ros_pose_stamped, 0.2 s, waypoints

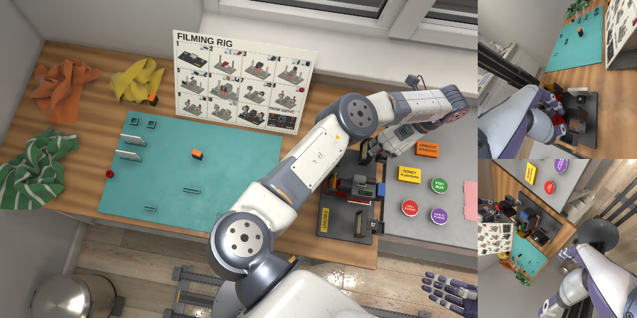R 365 -130 278, -47 88 4, 19 15 -97, 96, tips 15 -12 123, 21 106 124, 4 106 125, -13 107 122, -28 104 102. L 577 182 163, 0 0 -100, 97 -25 0, 16, tips 16 -30 124, 24 -58 125, 6 -64 125, -10 -43 56, -22 -42 51. Base. Camera 38 188 1139, 21 23 -95, 74 -68 0
right_pose: {position: {x: 0.3648, y: -0.1299, z: 0.2778}, orientation: {x: -0.647, y: -0.247, z: 0.090, w: 0.716}}
right_gripper: {position: 0.0960}
right_thumb: {thumb_x: 0.0150, thumb_y: -0.0120, thumb_z: 0.1231}
right_index: {index_x: 0.0211, index_y: 0.1057, index_z: 0.1242}
right_middle: {middle_x: 0.0040, middle_y: 0.1062, middle_z: 0.1253}
right_ring: {ring_x: -0.0125, ring_y: 0.1067, ring_z: 0.1216}
right_little: {little_x: -0.0281, little_y: 0.1044, little_z: 0.1022}
left_pose: {position: {x: 0.5772, y: 0.1817, z: 0.1632}, orientation: {x: -0.791, y: -0.612, z: 0.001, w: 0.001}}
left_gripper: {position: 0.0161}
left_thumb: {thumb_x: 0.0155, thumb_y: -0.0295, thumb_z: 0.1242}
left_index: {index_x: 0.0236, index_y: -0.0575, index_z: 0.1246}
left_middle: {middle_x: 0.0060, middle_y: -0.0637, middle_z: 0.1254}
left_ring: {ring_x: -0.0105, ring_y: -0.0433, ring_z: 0.0557}
left_little: {little_x: -0.0219, little_y: -0.0417, little_z: 0.0509}
base: {forward: 0.0000, left: 0.0000, turn_left: 0.000}

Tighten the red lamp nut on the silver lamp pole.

right_pose: {position: {x: 0.3648, y: -0.1297, z: 0.2778}, orientation: {x: -0.647, y: -0.247, z: 0.090, w: 0.716}}
left_pose: {position: {x: 0.5772, y: 0.1817, z: 0.1642}, orientation: {x: -0.763, y: -0.646, z: 0.001, w: 0.000}}
left_gripper: {position: 0.0214}
left_thumb: {thumb_x: 0.0155, thumb_y: -0.0265, thumb_z: 0.1242}
left_index: {index_x: 0.0236, index_y: -0.0615, index_z: 0.1246}
left_middle: {middle_x: 0.0060, middle_y: -0.0677, middle_z: 0.1254}
left_ring: {ring_x: -0.0107, ring_y: -0.0437, ring_z: 0.0554}
left_little: {little_x: -0.0214, little_y: -0.0417, little_z: 0.0509}
